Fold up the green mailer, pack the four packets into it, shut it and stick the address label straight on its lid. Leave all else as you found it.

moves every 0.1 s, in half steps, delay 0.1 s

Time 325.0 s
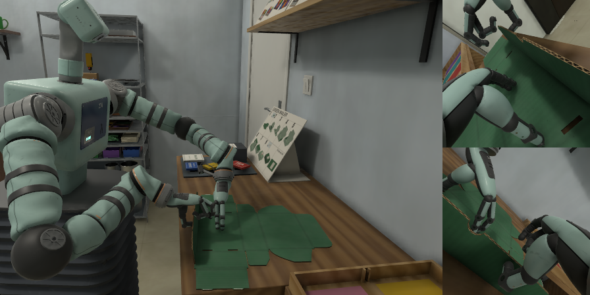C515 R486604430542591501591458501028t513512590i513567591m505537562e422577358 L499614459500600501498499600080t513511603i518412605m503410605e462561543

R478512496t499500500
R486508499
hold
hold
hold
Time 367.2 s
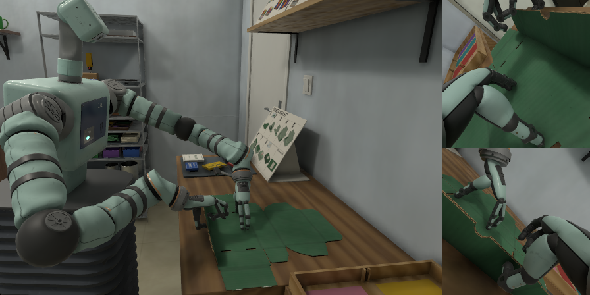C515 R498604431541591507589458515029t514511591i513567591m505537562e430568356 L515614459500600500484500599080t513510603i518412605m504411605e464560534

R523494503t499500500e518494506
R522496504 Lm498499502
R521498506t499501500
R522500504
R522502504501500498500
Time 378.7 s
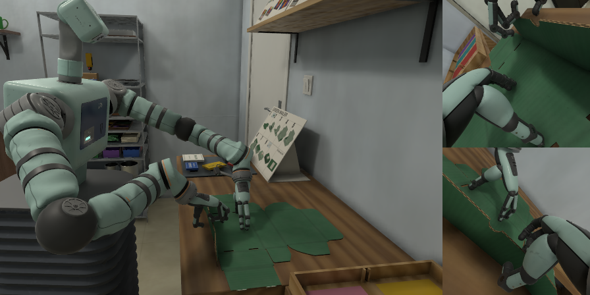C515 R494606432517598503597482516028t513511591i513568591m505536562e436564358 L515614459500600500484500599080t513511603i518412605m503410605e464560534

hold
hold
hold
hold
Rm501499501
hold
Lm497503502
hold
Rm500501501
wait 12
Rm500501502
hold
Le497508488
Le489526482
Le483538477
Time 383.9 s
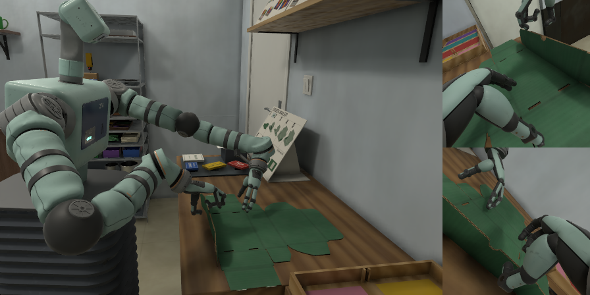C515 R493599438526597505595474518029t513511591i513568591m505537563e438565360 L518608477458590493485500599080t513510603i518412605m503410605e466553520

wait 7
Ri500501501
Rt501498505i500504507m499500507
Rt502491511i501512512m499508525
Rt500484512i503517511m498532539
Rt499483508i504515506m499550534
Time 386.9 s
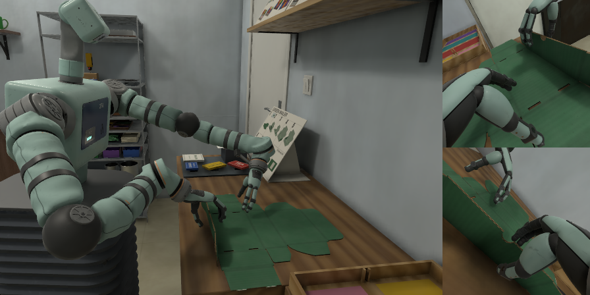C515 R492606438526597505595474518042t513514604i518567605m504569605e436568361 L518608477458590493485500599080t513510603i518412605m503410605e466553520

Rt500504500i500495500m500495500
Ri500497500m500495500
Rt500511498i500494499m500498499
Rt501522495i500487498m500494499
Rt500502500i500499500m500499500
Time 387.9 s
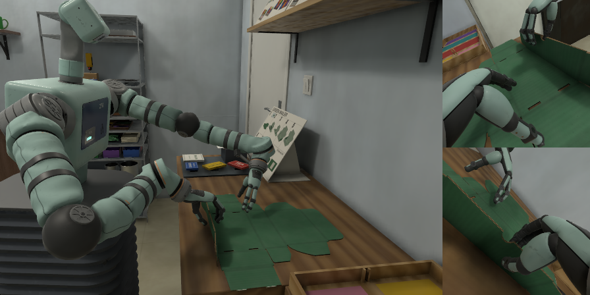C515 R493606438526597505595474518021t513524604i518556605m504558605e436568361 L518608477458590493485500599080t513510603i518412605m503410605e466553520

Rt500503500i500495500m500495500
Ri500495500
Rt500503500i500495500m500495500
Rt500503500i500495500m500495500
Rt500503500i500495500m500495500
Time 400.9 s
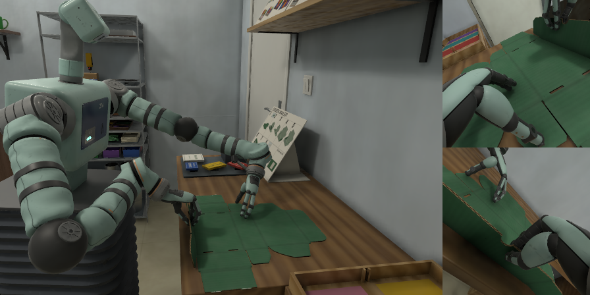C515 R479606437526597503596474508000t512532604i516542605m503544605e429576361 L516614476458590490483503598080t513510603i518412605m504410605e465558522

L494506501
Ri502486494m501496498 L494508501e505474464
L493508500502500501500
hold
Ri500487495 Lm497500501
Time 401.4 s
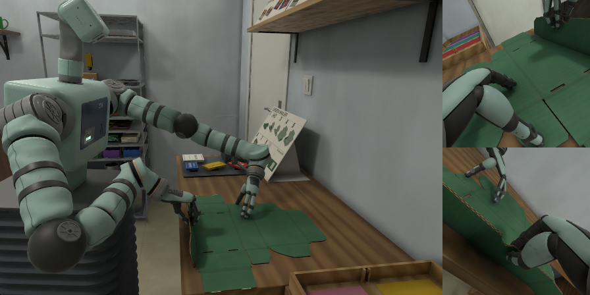C515 R479606437526597503596474508000t511532604i516542605m504544605e429576361 L516614476459590488482505598080t513510603i518412605m506411605e465554517

hold
Lm496499501
Ri497490496
Lm495499501
hold
Rt504520491i500487494 Lm494499501
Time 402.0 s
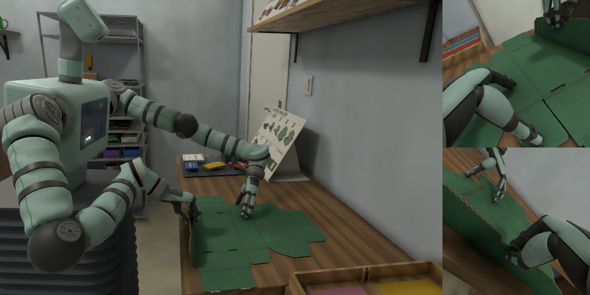C515 R479606437526597503596474508000t511533604i515542605m504544605e429576361 L516614476459590488482505598080t513510603i518412605m506410605e465554517

hold
R503492500500500503500 Lm494500501
R506484502500500507500 Lm494499501
R509480502498500509500 Lm494499501
R512476501499500512500 Lm493499501
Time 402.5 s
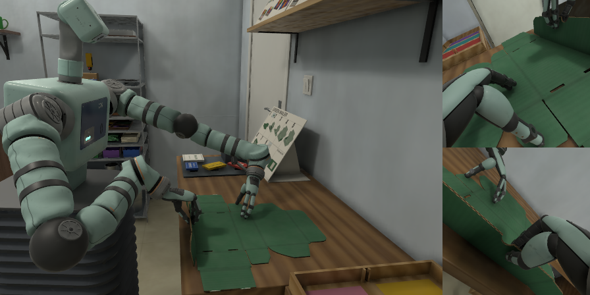C515 R479604437523597503597477509000t511533603i515543605m504544605e432575362 L516614476459590488483505598080t513510603i518412605m505411605e465554517

R513474503499500514500
R515472504499500514500
R518470503499500514500
R520468503498500516500i501486494m500495497 Lm493499501
R524468505498500519500
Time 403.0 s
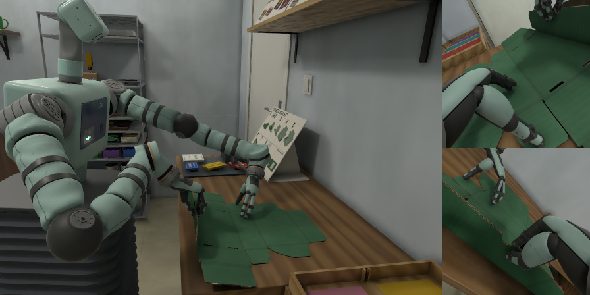C515 R483597438510600501599490509000t511533603i515543605m504545605e439570365 L516614476459590488483505598080t513510603i518412605m504411605e465554517

R525468507499500517500
R527470508499500517500
R527472508498500519500
R530472507498500516500 Lm492499500
R531474506498500516500 Lm492498500
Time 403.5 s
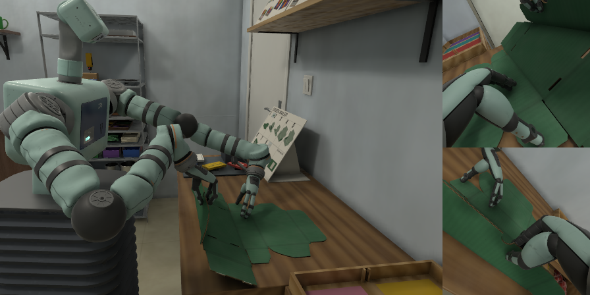C515 R489590439492600500599508509000t511533603i516543606m504545605e449562369 L516614476459590488483505598080t513510603i518412605m504411606e465554517

R522482504499500512500
hold
hold
hold
Lm493498500
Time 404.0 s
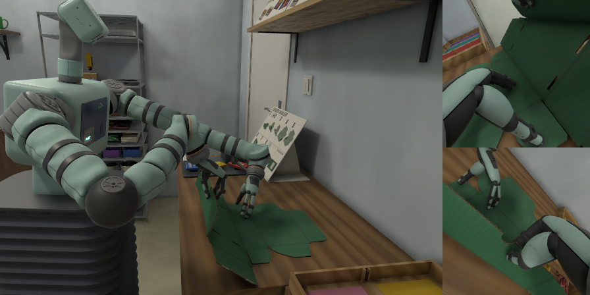C515 R492587439486599499599515509000t512534603i516543606m504545605e451559371 L516614476459590488483505598080t513510603i518412605m503410605e465554517

hold
hold
Rt506519491
hold
hold
hold
Lm493498500
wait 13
Lm494498500
hold
hold
Rt506518492m500494497
hold
hold
hold
hold
hold
Lm494498501
hold
hold
hold
hold
hold
hold
hold
Lm494497500
hold
hold
hold
hold
hold
hold
hold
hold
hold
hold
hold
R513492503500500507500
R526486505499500514500 Lm494497499
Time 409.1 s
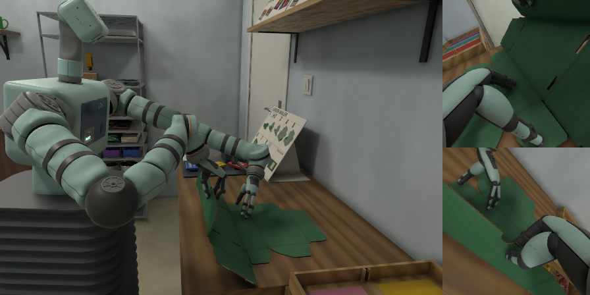C515 R493587439483599499598517509000t512533603i516543606m504545605e452558371 L516614476459590488483505598080t513510603i518412605m503410605e465554517

R535484507499500517500
R535486507499500517500
R535486507498500516500 Lm494498500
R537486508498500516500
R537488508499500517500
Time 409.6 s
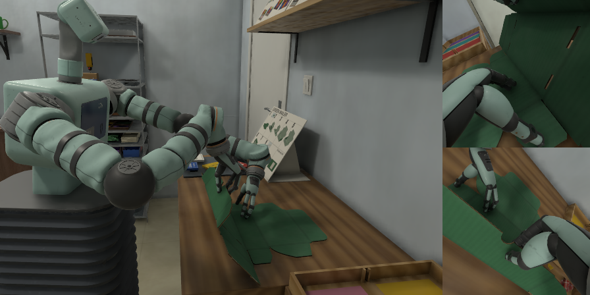C515 R502583441466594497594534509000t512533603i516543606m504544605e459552378 L516614476459590488483505598080t513511603i518412605m503410604e465554517

R537492508499500514500 Lm495498501
R537496508499500514500
R536498509498502516500
R538498509498502516500
R538500509499500514500 Lm495499501
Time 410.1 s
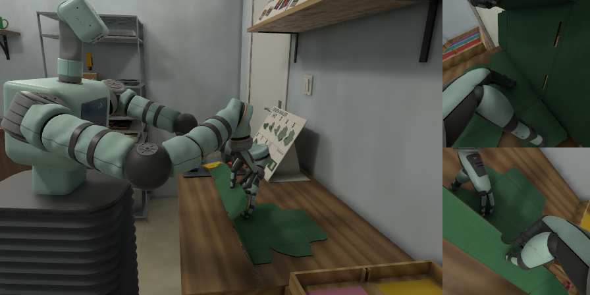C515 R511581442450587496586550508000t512532603i516542605m504544605e465546388 L516614476459590488483505598080t513511603i518412605m503410605e465554517

R534502508497500513500
R532504507499500512500t507520492
R532508507499500512500 Lm496499501
R532510507499500512500 L492508501
R530510507498500509500
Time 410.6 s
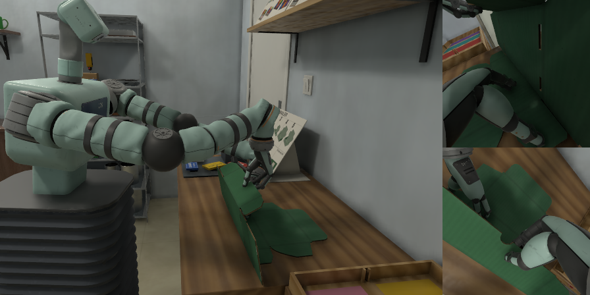C515 R520581444438578496578562507000t512531604i516542605m504543604e469542403 L516614476459590488483505598080t513511603i518412605m503410605e465554517

R522510507498500509500
hold
hold
Lm496500501
hold
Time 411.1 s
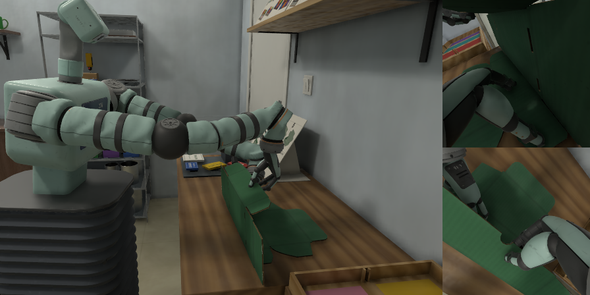C515 R523582444434575495575566507000t512531604i516542605m504543604e470540410 L516614476459590488483505598080t513511603i518412605m503410605e465554517

hold
Rt508521491m500497498 Lm496500501
hold
hold
hold
hold
Lm496501501
hold
hold
hold
hold
Lm497501500
hold
hold
hold
hold
Lm497501502
Lm497502502
hold
hold
hold
hold
hold
hold
hold
hold
Rt508522490m500498499
hold
hold
hold
hold
hold
hold
hold
hold
hold
Lm496502501
hold
hold
hold
hold
hold
hold
hold
Lm497503501
hold
hold
hold
hold
hold
hold
Lm497502502
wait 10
Lm496503501
hold
hold
hold
hold
R481500498501500488500
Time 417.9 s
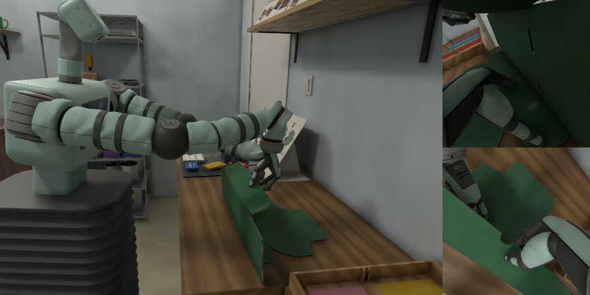C515 R523582444434575495575566507000t512531604i516542605m504543605e470540410 L517614476459590488482505598080t513511603i518412605m503410605e465554517

R459496494501500478500 Lm497502501
R448496493502502474500e476540409
R446498494502502474500
R449502494503500477500
R451506495503500477500
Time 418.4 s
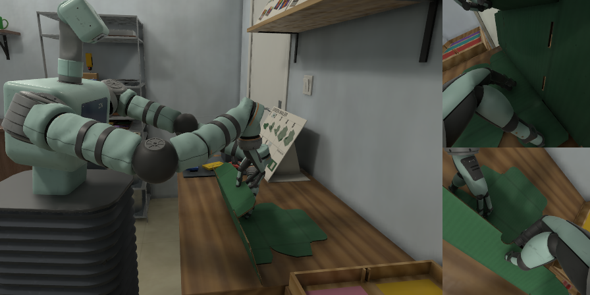C515 R510581442454589496588546508000t512532603i516542605m503544605e465547388 L517614475459590488482505598080t513511603i518412605m504411605e465554517

R452508496503500477500
R454512495503500477500 Lm496502501
R454514495503500477500
R455514496501500478500e470532467
R471510498501500486500
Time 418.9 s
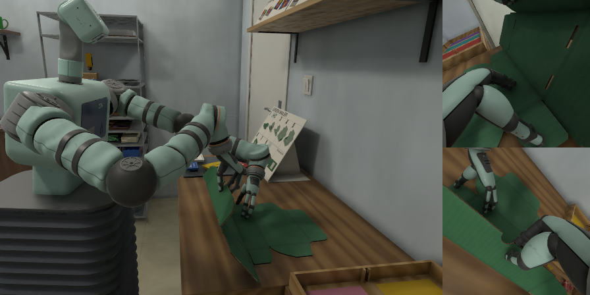C515 R499584440473596498596527509000t513533603i516542605m503544605e457553375 L517614476459590488482505598080t513511603i518412605m504411605e465554517

hold
Rt506520491m500495498
Lm496501501
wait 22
Lm495501501
hold
Rt505519492m501495497
hold
hold
hold
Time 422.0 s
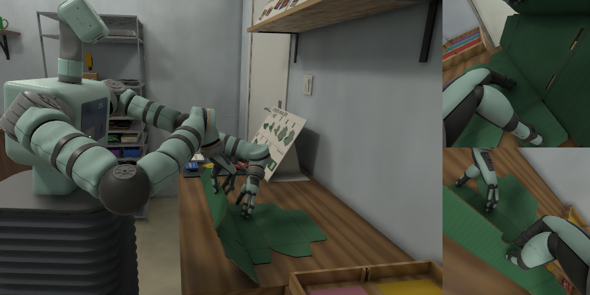C515 R498584440474597498596526509000t512533603i516542605m503544605e456554374 L516614476459590488483505598080t513511603i518412605m503410605e465554517

Rm500494496
hold
Lm496500501
hold
Rm500495497
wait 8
Lm495501501
hold
L492504504e498510506
L493494512507498500500
L490482523508496496500
L491472528506496495500m498502501
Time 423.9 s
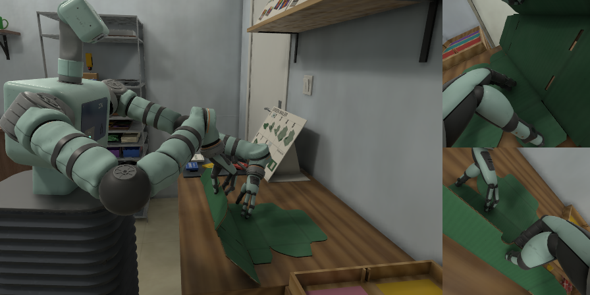C515 R498585440474597499596526509000t512533603i516541605m503545605e456555374 L516613477460591490482503598080t513511603i518412605m500409606e463562528

L492466527505494496500m503500500e496506552
L488472526505488506500m504500499
L485482526504480518500m504500499
L485488529502476524500
L486488532502474524500
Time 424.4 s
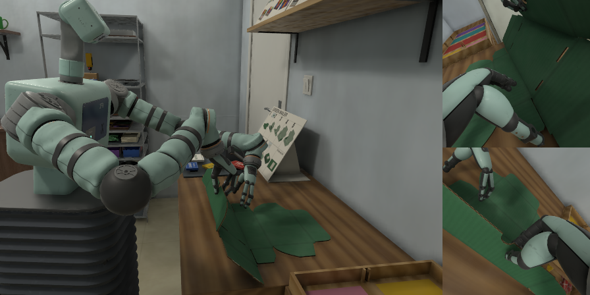C515 R498585440475597498596525509000t513534603i516542605m503545605e456555374 L514607485454588488468496595080t513511603i518412605m503411605e461564541

L485488533502474524500
L484488531502474524500
L484490531503474525500
L485490533502474527500
L485490533501474526500
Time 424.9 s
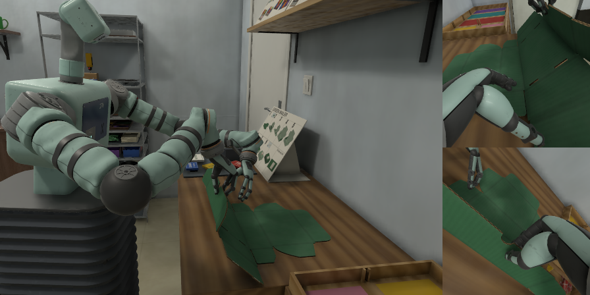C515 R498585440475597498596525509000t513534603i516542605m503545605e456555374 L510604494439576476447483583080t513511603i518412605m503411605e458566551

L483492532502476524500
Rt503518492m501495498 L486494525497476523500
L492498514490476523500
L496498509486478522500
L496500509486478522500
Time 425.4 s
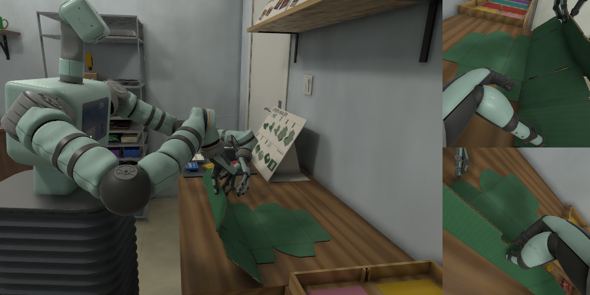C515 R498585440475597498596525509000t512534603i516542605m503545605e456555374 L507603499432561460435475572080t513511603i518412605m503411605e454568559

L496500509486476522500
L496500509484476521500
L493498510485478519500
L493500510487478520500
L494500508486476522500
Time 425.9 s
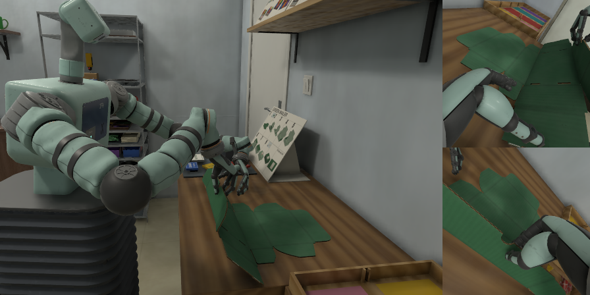C515 R498585440475597498596525509000t512534603i516542605m503545605e456555374 L506603501433540438426470560080t513511603i518412605m503411605e448573563

Rm501494497 L494500505486476522500
L492498507486478522500
L494498508486478522500
L494500508484476521500
Rm500493497 L494500508484476521500
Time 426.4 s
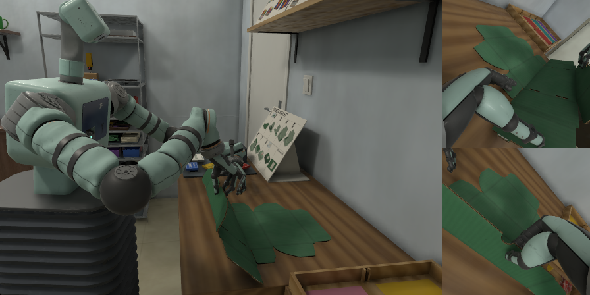C515 R498585440475597498596525509000t512534603i516542605m504545605e456555374 L506603502442517420422461548080t513511603i518412605m503411605e441578567

L492500507487478520500
L492500507487478520500
L494498505489484514500
hold
hold
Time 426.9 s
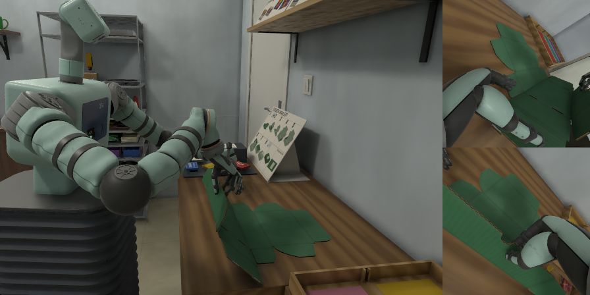C515 R498585440475597498596525509000t512534603i516542605m504544605e456555374 L505603504457499410421453539080t513511603i518412605m503411605e434582570

hold
hold
hold
L498496496
hold
hold
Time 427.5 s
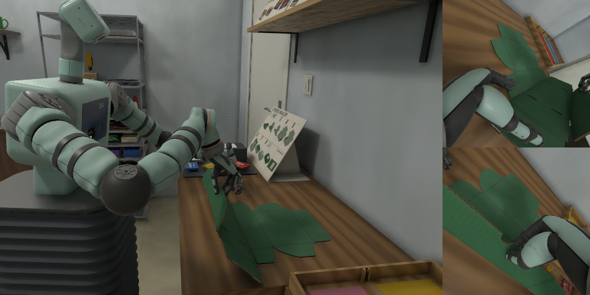C515 R498585440475597498596525509000t512533603i516542605m504544605e456555374 L505603503456499410421453539080t513511603i518412605m503411605e434582570

L498498499
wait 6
R482504497502500491500
R466510495501500483500
R462514494501500478500
R465518493503500480500
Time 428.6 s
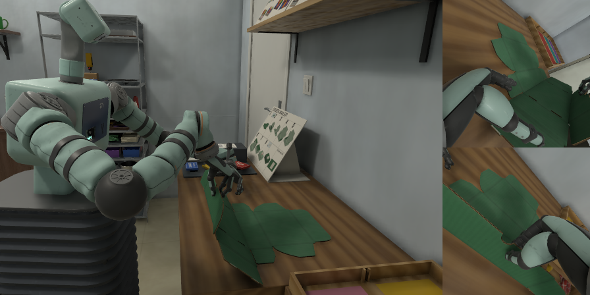C515 R494587440483599499598517509000t512534603i516542605m504544605e452558370 L505603503456499410421453539080t513511603i518412605m503411605e434582570

R466522492502500481500
R465524493502500481500
R466526495501500478500
R468528496501500478500
R471528495502500481500
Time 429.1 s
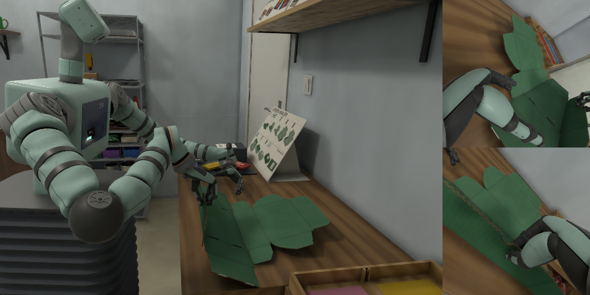C515 R486594438503600501600497509000t512534603i516542605m504544605e442567365 L505603503456499410421453539080t513511603i518412605m503411605e434582569

R474526495501500483500
R477526497502500484500
R481524498501500486500
R484522498500500487500
R486522499501502488500
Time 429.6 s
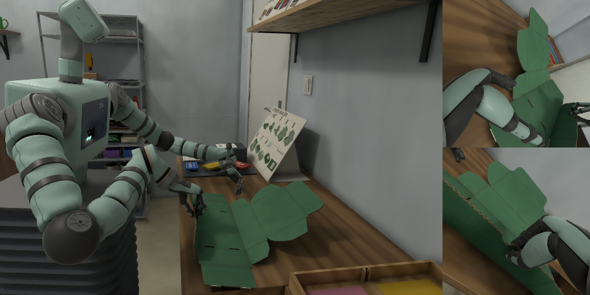C515 R481601437519598502598481509000t513534603i516542605m504544605e433574363 L505603503456499410421453539080t513511603i518412605m503411605e434582569

R488518499503502490500
R491514498502500491500
R494508498
hold
hold
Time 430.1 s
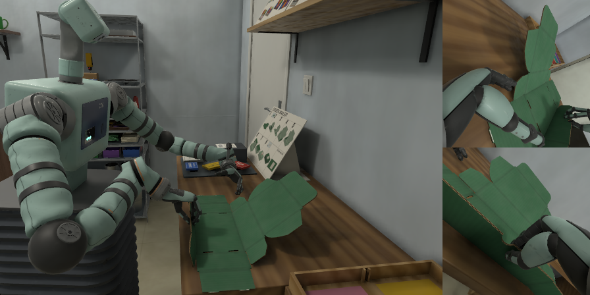C515 R479606437526597503596474508000t513534603i516542605m504544605e429576362 L505603503456499410421453539080t513511603i518412605m503411605e434582569

hold
hold
hold
R498496499
hold
hold
hold
hold
hold
Rt502518492m500493496
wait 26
Rt501517492
hold
hold
hold
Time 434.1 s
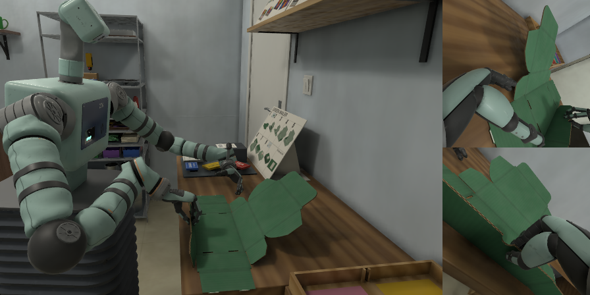C515 R479605437526597503596474508000t512533603i516541605m503544605e429576361 L505603503456499410421453539080t513511603i518412605m503411605e434582569

L504502495500502500500
L509508492500504500500
L511512488500504497500
L514512488500504497500
L513510490
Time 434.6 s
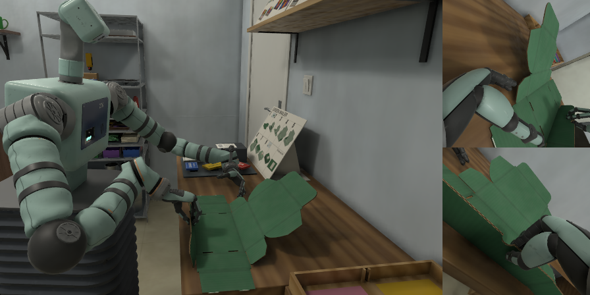C515 R479605437526597503596474508000t512533603i516541605m503544605e429576361 L508606501454499411422454542080t513511603i518412605m503411605e439582564

L511508486500504500500
L507504475
L502500464
L500496460501500498500
L500494460
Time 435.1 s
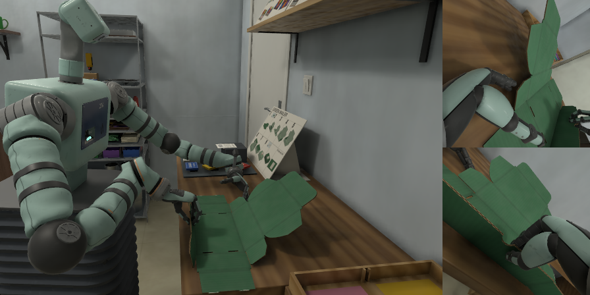C515 R479605437526597503596474508000t512533603i516541605m503544605e429576361 L510607494452499412422454543080t513511603i518412605m503411605e443582558

L502496461
L504498462
L505498464
L505496464
L504496462
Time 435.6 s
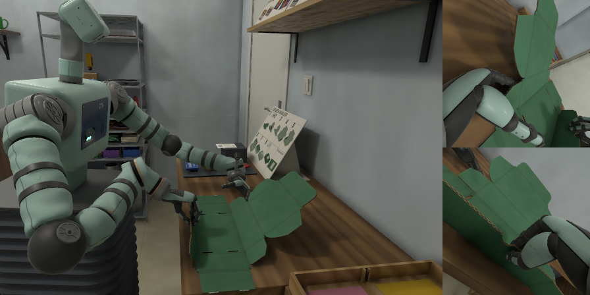C515 R479605437526597503596474508000t512533603i516541605m503544605e429576361 L512607483452499412422454543080t513511603i518412605m503411605e445582552

L502494464
L495490476
L492488491
L490488497
L490488500
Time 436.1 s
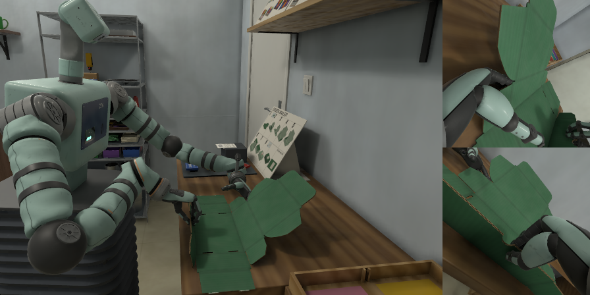C515 R479605437526597503596474508000t511533603i516541605m503544605e429576361 L511606478452500412422454543080t513511603i518412604m503411605e445582551

hold
hold
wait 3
Li500498499
hold
hold
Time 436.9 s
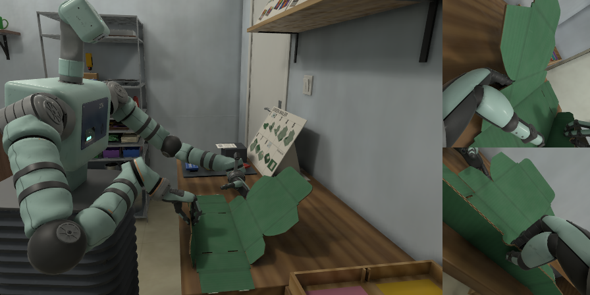C515 R479605437525597503596474508000t511533603i516541605m503544605e429576361 L511605478452500412422454543080t513511603i517412605m503411605e445583551

hold
Li501497499
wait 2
L497496500i500499500
Rt501511496i500492497m501496498 Li500501500
Rt500502500i500499500m500499500 L497496500
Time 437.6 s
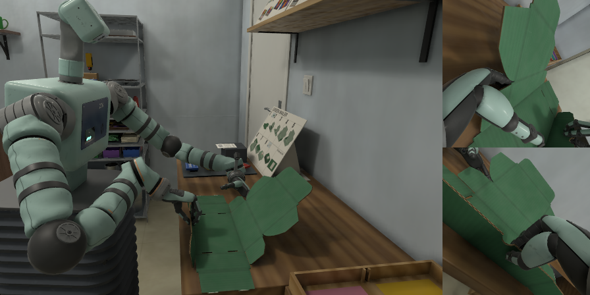C515 R479605437525597503596474508000t511533603i516541605m503544605e429576361 L511605478452500412422454543080t513511603i518410604m503411605e445583551

Rt500499500i500501500m500501500
Rt500499500i500502500m500502500
Rt500499499i500503500m500502499
Rt500498500i500504500m500503500
Rt501493500i499515501m500508500
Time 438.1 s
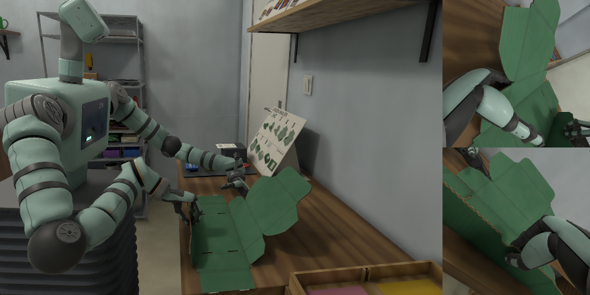C515 R479605437525597503596474508002t511530604i516542605m503547605e429576361 L511605478452500412422454543080t513511603i518411604m503411605e445583551

Rt501485500i500521499m500513500
Rt501482500i501521499m500514500
Rt501481501i501520499m500515501
Rt500482501i501518500m501518501
Rt500483500i501518500m501520500
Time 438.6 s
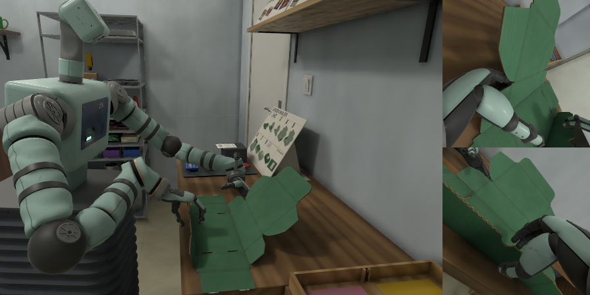C515 R479605437525597503596474508049t513507605i517570605m503567606e429576361 L511605478452500412422454543080t513511603i518411604m503411605e445583551

Rt500483498i501515500m500521499
Ri500511499m500516499
Ri500507499
Ri500504499m500504500
hold
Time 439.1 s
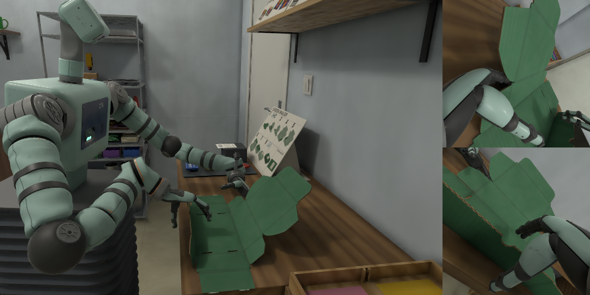C515 R479605437525597503596474508081t512489603i518589604m503590605e429576361 L511605478452500412422454543080t513511603i518411604m503411605e445583551

Rt500499500
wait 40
R497480500
R496464502
R498458503
R500460503498498499500
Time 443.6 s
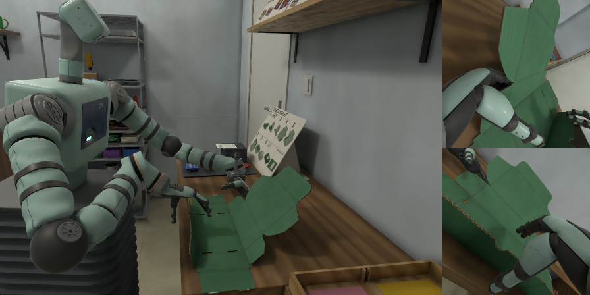C515 R479600437525597503596474508081t512489603i518589604m503590605e430576362 L511605478452500412422454543080t513511603i518411604m503411605e445583551

R505474504494486498500
R509490502491474498500e517456478
R508496499488470499500
R508496496488470499500
R508496499488470499500
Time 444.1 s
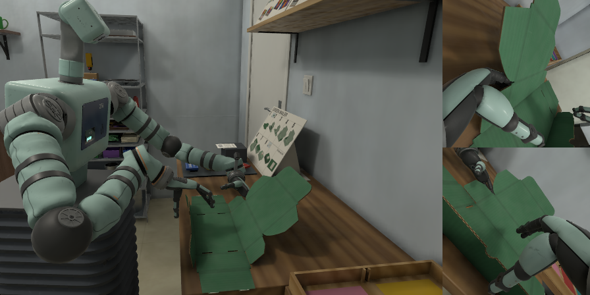C515 R482597437527596500592475531081t512489603i518589604m503590605e434566357 L511605478452500412422454543080t513511603i518411604m503411605e445583552

R507498500488468499500
R508496499488468499500
R510496497488470499500
R508496499488470499500
R508496499490468500500
